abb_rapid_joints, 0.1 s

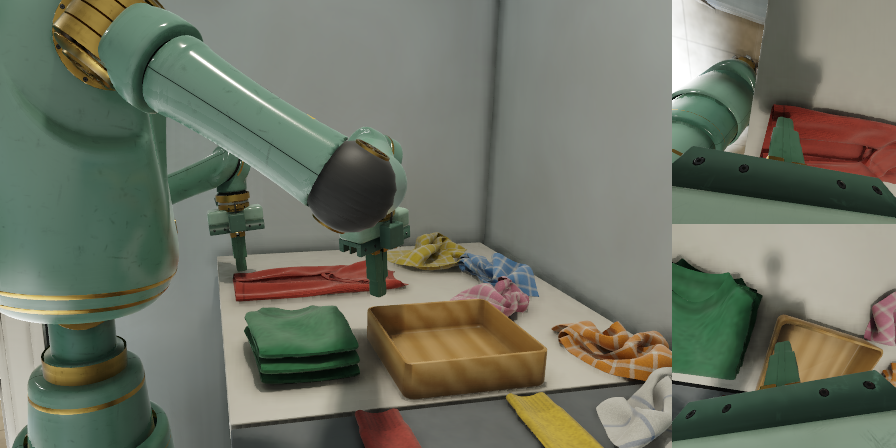R joints 53 45 -68 112 89 -105 167, 421 -199 898, 10 3 -99, 95 28 10, 0. L joints 1 16 -16 122 70 -135 -28, 327 196 837, 6 -10 -99, 97 -22 8, 0. Torso joints 385. Base. Camera -53 -976 1222, 44 86 -24, 89 -45 1
T_ROB_R: MoveAbsJ [53.0,45.1,-68.2,111.6,89.3,-105.2,167.4], vmax, fine, tool0;
T_ROB_R: g_MoveTo 0.0;
T_ROB_L: MoveAbsJ [0.5,16.2,-15.9,121.5,69.9,-135.1,-27.7], vmax, fine, tool0;
T_ROB_L: g_MoveTo 0.0;
Set_torso [385.2];
Set_base [0.0,0.0,0.0];

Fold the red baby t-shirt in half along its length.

T_ROB_R: MoveAbsJ [53.1,45.1,-68.3,111.7,89.3,-105.3,167.5], vmax, fine, tool0;
T_ROB_L: MoveAbsJ [3.1,13.3,-15.5,118.0,75.0,-143.6,-23.4], vmax, fine, tool0;
